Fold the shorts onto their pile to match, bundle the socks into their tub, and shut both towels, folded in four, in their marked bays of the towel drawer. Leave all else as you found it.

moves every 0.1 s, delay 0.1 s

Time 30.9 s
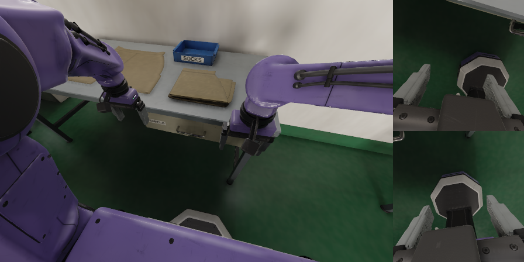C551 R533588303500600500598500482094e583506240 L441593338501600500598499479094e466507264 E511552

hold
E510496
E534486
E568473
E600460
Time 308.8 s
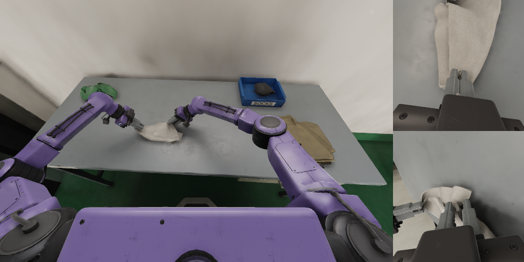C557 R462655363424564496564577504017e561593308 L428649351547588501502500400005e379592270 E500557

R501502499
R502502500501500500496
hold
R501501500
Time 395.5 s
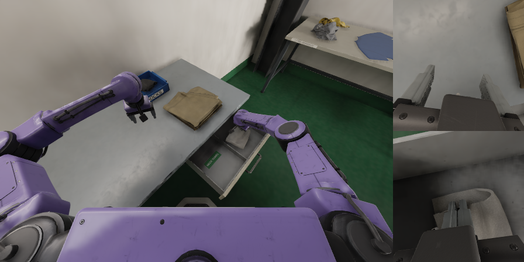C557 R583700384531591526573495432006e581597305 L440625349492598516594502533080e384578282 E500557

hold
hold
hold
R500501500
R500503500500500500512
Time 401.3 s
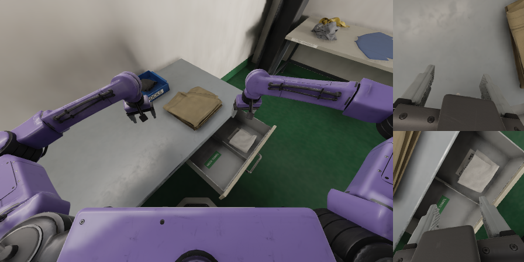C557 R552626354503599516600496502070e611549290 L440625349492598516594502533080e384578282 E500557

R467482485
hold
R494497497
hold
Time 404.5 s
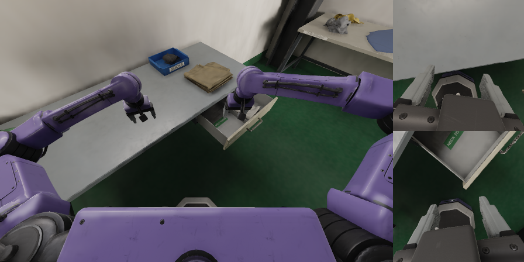C557 R543622350500599517600499503070e609547290 L439625349492598516594502533080e384578282 E500557

B500500561
R499499499 B500500566
B500500572
R499500500 B500500576
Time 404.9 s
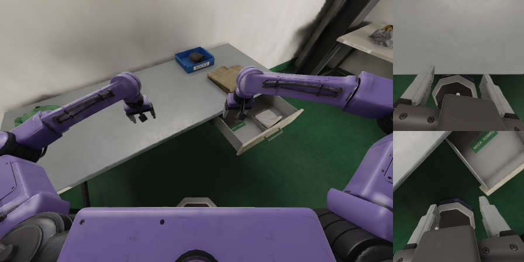C557 R543622350500599517600499503070e609547290 L439625349492598516594502533080e384578282 E500557

B500500579
R499500500 L499500499 B500500582
B500500584
B500500586
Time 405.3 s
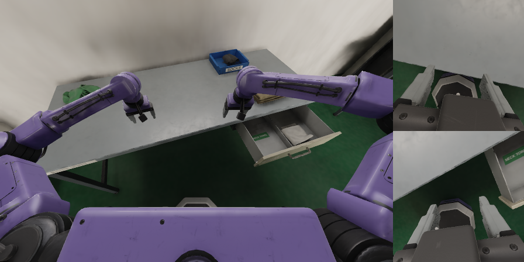C557 R543622350500599517600499503070e609547290 L439625348492598516594502533080e384578282 E500557

B500500587
B500500587
B500500586
B500500584
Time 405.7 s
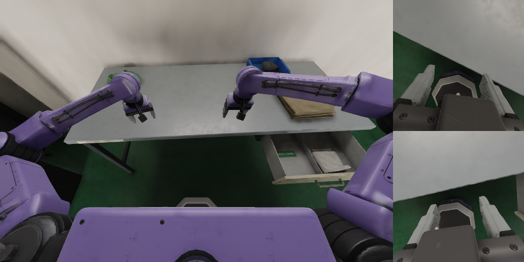C557 R543622350500599517600499503070e609547290 L439625348493598516594502533080e384577282 E500557

B500500582
B500500579
B500500575
B500500571
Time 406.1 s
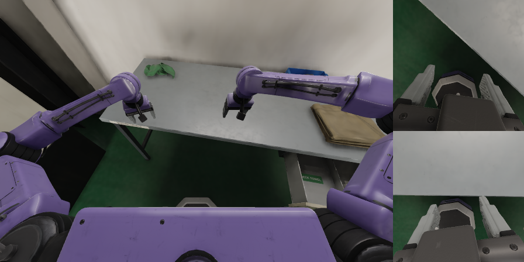C557 R543622350500599517600499503070e609547290 L439625348493598516594502533080e384578282 E500557

B500500566
L501500500 B500500560
B500500554
R501500499 B500500548
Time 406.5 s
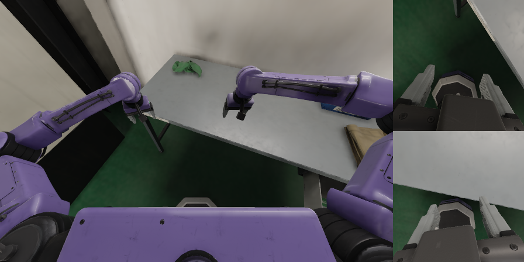C557 R543622350500599517600499503070e609547290 L439625348493598516594502533080e384578282 E500557

B500500541
L501499500 B500500533
R501500500 B500500526
R502500500 B500500518
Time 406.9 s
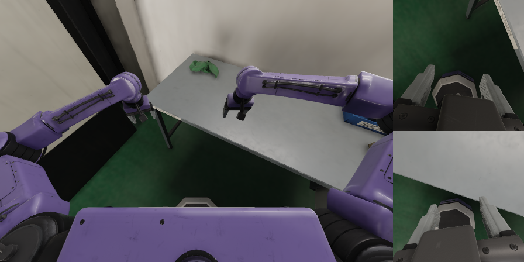C557 R543622350500599517600499503070e609547290 L439625349493598516594502533080e384578282 E500557

L502500501 B500500510
B502500502
B509500495
R501500500 B520499488
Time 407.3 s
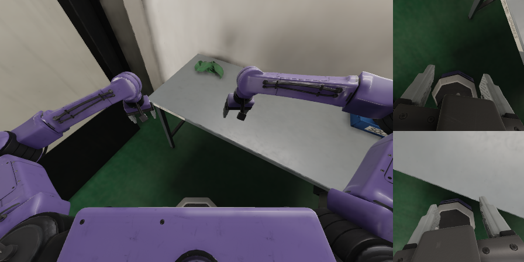C557 R543621351500598517600499503070e609547291 L440625349493598516594502533080e384578283 E500557

B531499481
B542499476
L501502503 B551498472
B558498466
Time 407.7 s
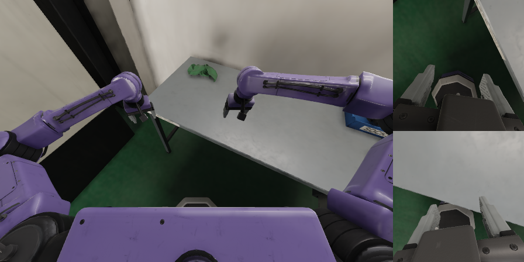C557 R544621350500599517600499503070e609547290 L440625349493598516594502533080e384578283 E500557

B563498464
B567497462
L501500501 B569497460
B569497461
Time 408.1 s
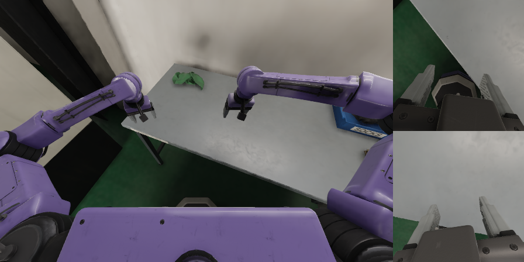C557 R544621350500599517600499503070e609547290 L440625349493598516594502533080e384578282 E500557

R501500500 B567498464
B562498465
B556498468
B548498471
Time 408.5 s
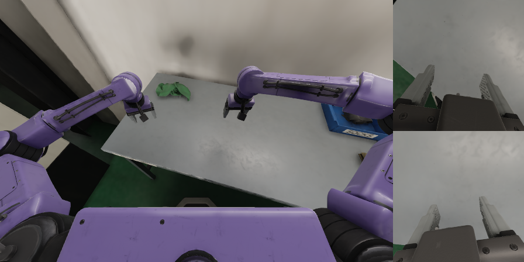C557 R544622350500599517600499503070e609547289 L440626349493599515594502533080e384577282 E500557

B540499478
B529499484
L498499497 B518499490
hold
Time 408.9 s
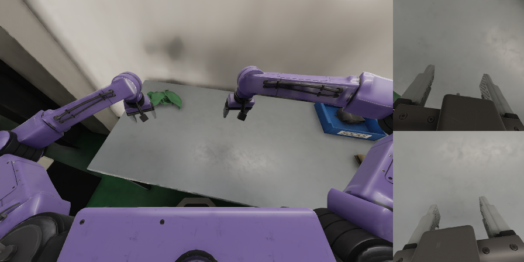C557 R544622350500599517600499503070e609547289 L440626348492599515594502533080e384577281 E500557

R499498497
hold
hold
hold
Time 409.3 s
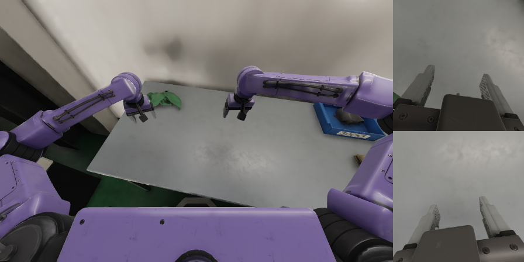C557 R543621351500599517600499503070e609547291 L440625349492598516594502533080e384578283 E500557

hold
hold
L500499499
hold
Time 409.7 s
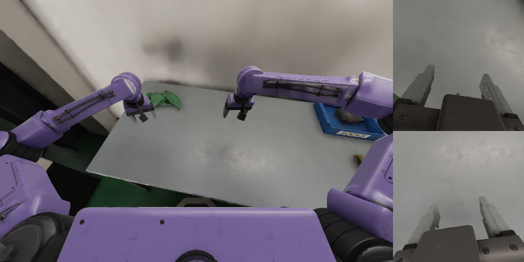C557 R543622350500599517600499503070e609547290 L439625349492598516594502533080e384577282 E500557

hold
L502500503500500500503 B500500500
L508500516501500500500
L516500530503500499496
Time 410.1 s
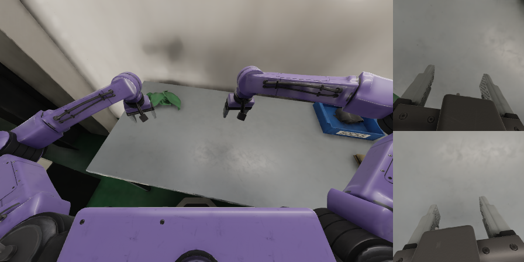C557 R543622350500599517600499503070e609547290 L440625350492598516594502533083e385577283 E500557

L522501543504500499500e527505528
L526502549505500499497e532508530
L527503550505500499500
L527503550506500499500
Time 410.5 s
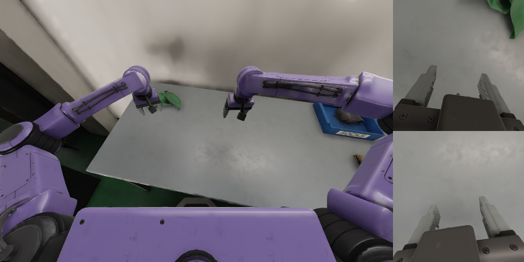C557 R543622350500599517600499503070e609547290 L448626365494598520594499534074e395579293 E500557

L526502549506501499500
L526501549506501499496e540506524
L525501549506501499500
L524502547505500499500
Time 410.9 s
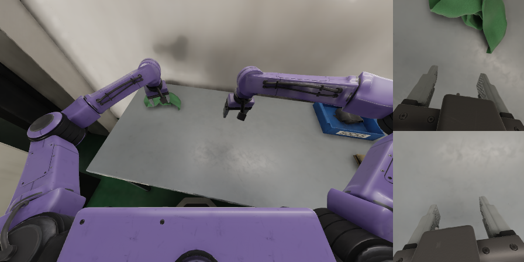C557 R543622350500599517600499503070e609547290 L456627381495597525594497533070e408581302 E500557

L517502534504500500500
L509501519503500500500
hold
L500499501
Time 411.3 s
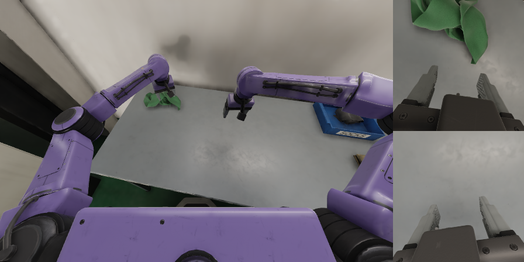C557 R543622350500599517600499503070e609547290 L460627390495596528594496533070e416580305 E500557

hold
hold
L509511503502507501494
L516521505503514502488
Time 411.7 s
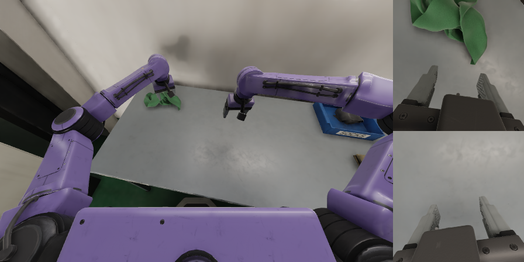C557 R543622350500599517600499503070e609547290 L461628390495596529595495531064e416581305 E500557

L522530506504519502500e510519501
L522531506504521502493
L519531507504521502500
L515529507504521502497
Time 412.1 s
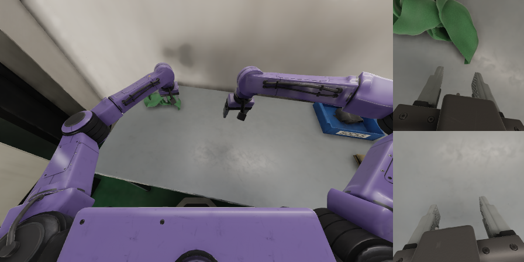C557 R543622350500599517600499503070e609547290 L468637392500594533600497509051e419586306 E500557

L511529507504518502500
L508527508504514502500
L505527508
L504526508501504500500e513514500
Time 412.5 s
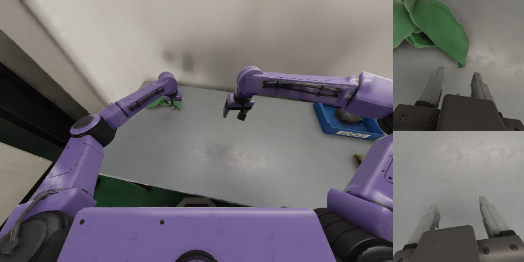C557 R543622350500599517600499503070e609547290 L471647395504593537600499491048e422590306 E500557

L502525508
L502523508500501500503
L500515506
L501508503501500500495
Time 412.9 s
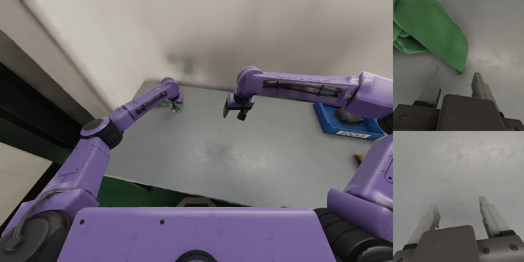C557 R543622350500599517600499503070e609547290 L472654397504593536599499490051e427593306 E500557

hold
L500500500
hold
hold
hold
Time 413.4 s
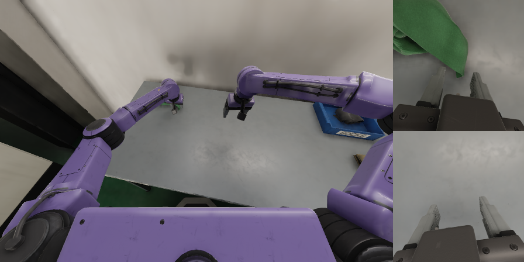C557 R543622350500599517600499503070e609547290 L472655398504593537600499490045e427593306 E500557

hold
L500506503
L501512506500500500503
L501516506
L502516505500500500496
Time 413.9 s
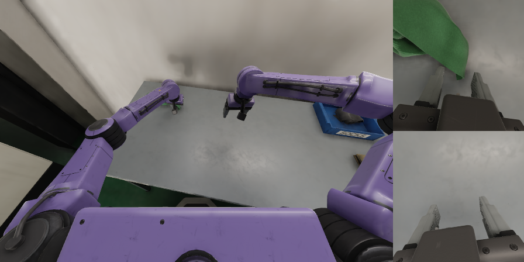C557 R543622350500599517600499503070e609547290 L472658399504593537600499490048e430594306 E500557

L501513503
L500511502
hold
L500504500
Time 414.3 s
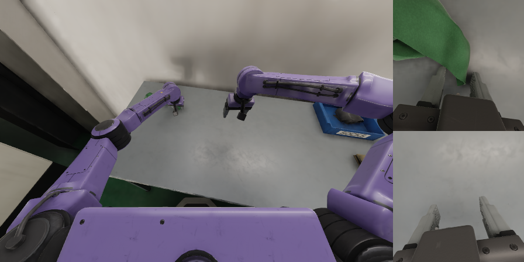C557 R543622350500599517600499503070e609547290 L472662400504593537600499490044e432595306 E500557

hold
hold
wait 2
L500502500500500500478
hold
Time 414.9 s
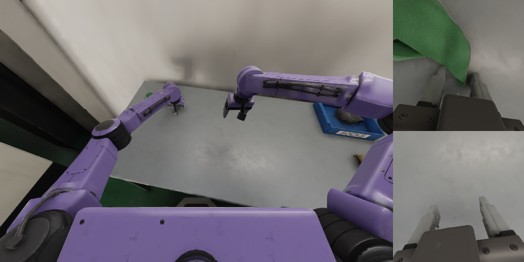C557 R543622350500599517600499503070e609547290 L472662400504593537600499490033e432595306 E500557

hold
L500502500500500500497
L500502500500500500490
hold
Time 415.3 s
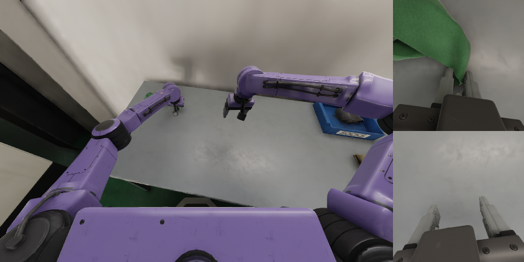C557 R543622350500599517600499503070e609547290 L472662400504593537600499490013e432595306 E500557

L500502500499500500509
hold
hold
L500502500500500500500
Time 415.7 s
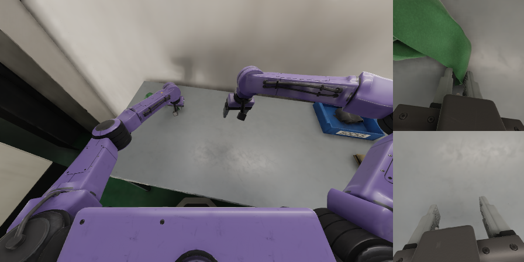C557 R543622350500599517600499503070e609547290 L472662400504593537600499490022e432595306 E500557

hold
L500502500500500500490
L500502500500500500490
L500502501500500500494
L500502501500500500494
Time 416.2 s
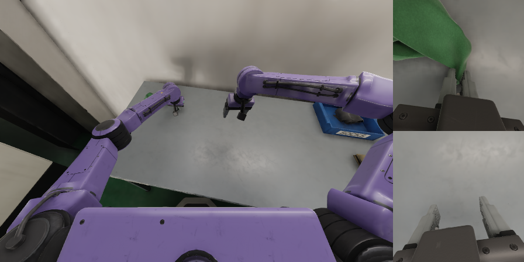C557 R543622350500599517600499503070e609547290 L472662400504593537600499490006e432595306 E500557

hold
hold
hold
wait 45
L499494499
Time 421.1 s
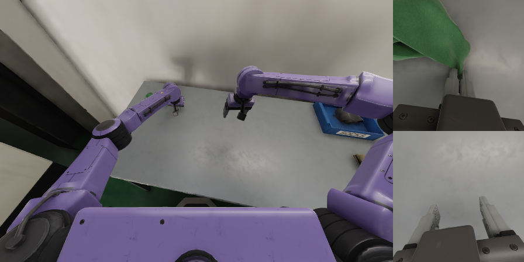C557 R543621350500599517600499503070e609547290 L472662400504593537599499490006e433595307 E500557

L499485497499500500500
L498476494e485495500
L497471492498500500500
L497469492
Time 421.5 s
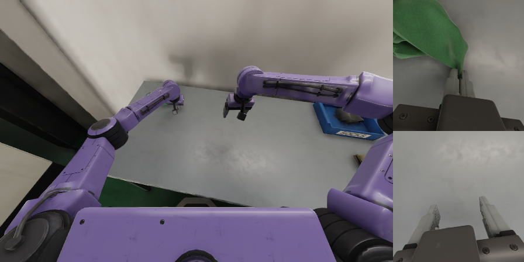C557 R543622350500599517600499503070e609547290 L472656398504593536600499490005e428594306 E500557

L497467492498500500500
L498465492
L498463491498500500500
L499460489498501500500e487487500
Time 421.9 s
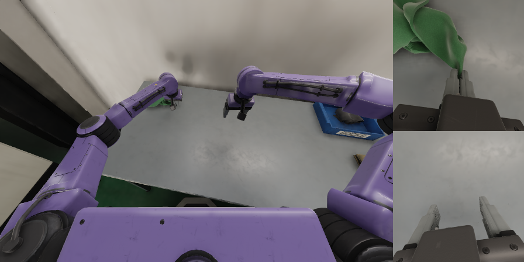C557 R543622350500599517600499503070e609547290 L471645395504594534600499490005e423589306 E500557

L498456487
L498453486499502501500
L498450486
L500447485498502500500e489480499
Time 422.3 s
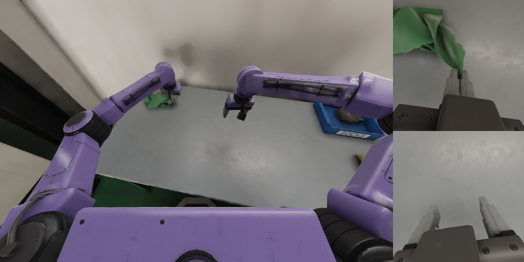C557 R543622350500599517600499503070e609547290 L470630391504594533599499489005e418583306 E500557

L502445485e493480500
L503444484498501500500
L504444483
L503443483499501501500e497474500
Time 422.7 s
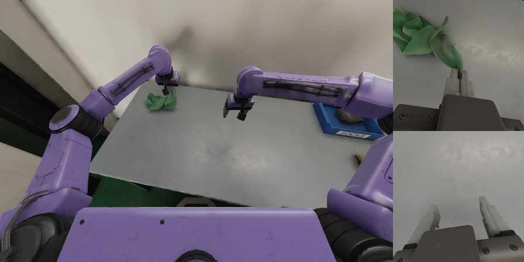C557 R543622350500599517600499503070e609547290 L471612386505595532599499487005e415576305 E500557

L502442482499502500500
L502443482498502500500
L502444481499502500500
L503445480499502500500e500472497
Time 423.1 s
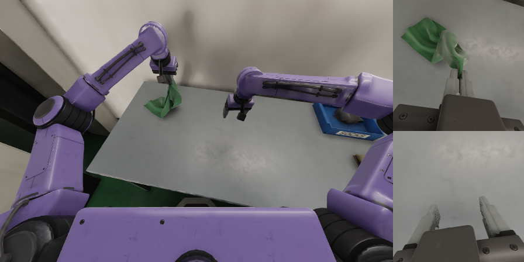C557 R543622350500599517600499503070e609547290 L472594380505595531599499485005e414567305 E500557

L504446480500502499500e498474495
L504447480501503499500e499475495
L505447480501503499500e501473495
L506448479502503499500e501473494
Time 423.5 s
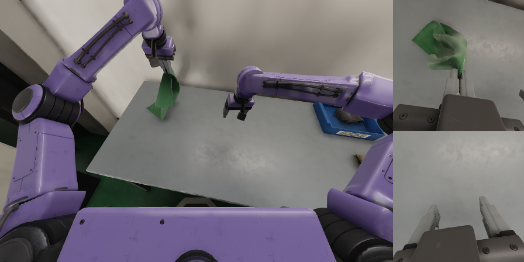C557 R543622350500599517600499503070e609547290 L473576374507595532598498483005e414558303 E500557

L507448478e503471493
L508449477502503499500e503472492
L508450476501503499500e505471492
L509451475501503499500e505473491
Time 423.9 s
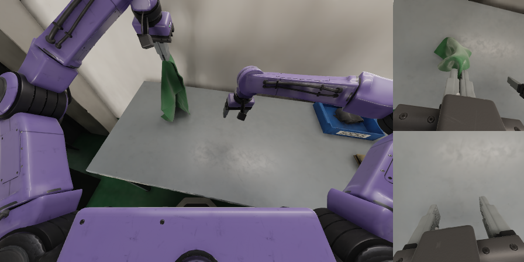C557 R543621350500599517600499503070e609547290 L475559366509594533598497480005e414549301 E500557

L510451474501503499500
L511451473502503498500
L511453474
L508466481
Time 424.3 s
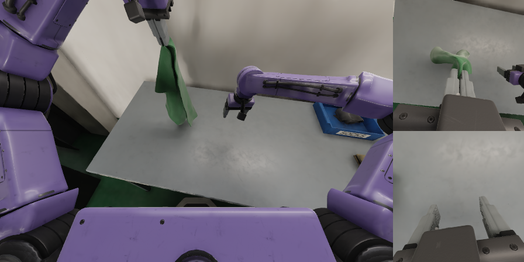C557 R543622350500599517600499503070e609547290 L479543358512593535597496477005e416539297 E500557

L504482489
hold
hold
hold
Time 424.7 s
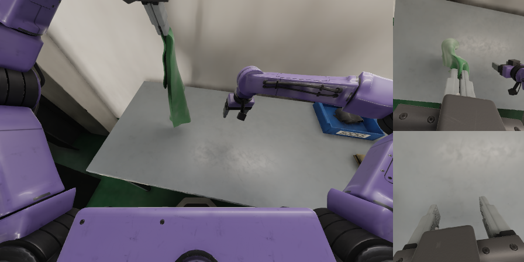C557 R543622350500599517600499503070e609547290 L480538355512593535597496476005e417535295 E500557

hold
hold
hold
hold
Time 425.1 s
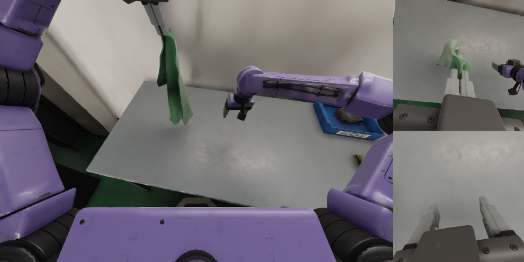C557 R543622350500599517600499503070e609547290 L480538355512593535597496476005e417535296 E500557

hold
hold
hold
hold
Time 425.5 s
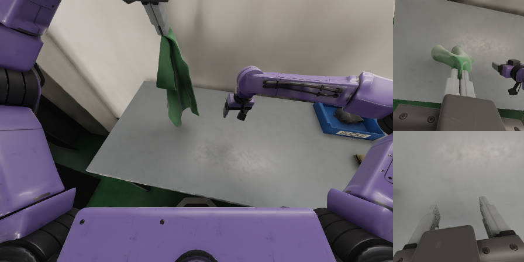C557 R543622350500599517600499503070e609547290 L480538355512593535597496476005e417535295 E500557

hold
hold
hold
hold
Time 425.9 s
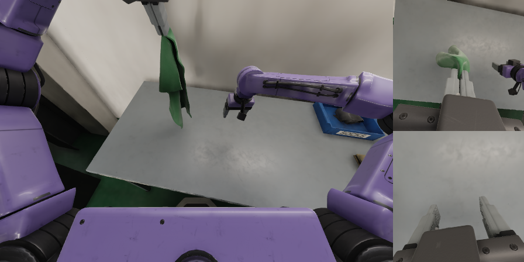C557 R543622350500599517600499503070e609547290 L480538355512593535597496476005e417535295 E500557

hold
hold
hold
hold
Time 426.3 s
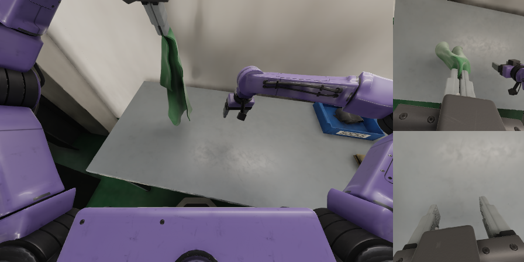C557 R543622350500599517600499503070e609547290 L480538355512593535597496476005e417535295 E500557

hold
hold
hold
hold
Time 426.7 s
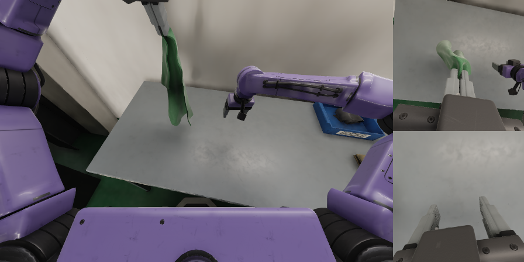C557 R543622350500599517600499503070e609547290 L480538355512593535597496476005e417535295 E500557

hold
hold
hold
hold
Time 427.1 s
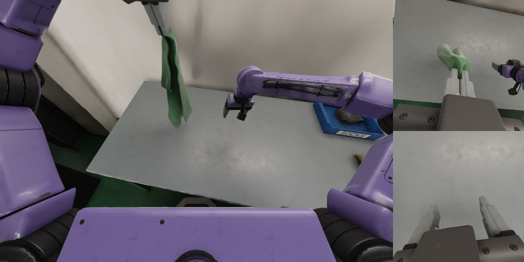C557 R543622350500599517600499503070e609547290 L480538355512593535597496476005e417535295 E500557

hold
hold
hold
hold
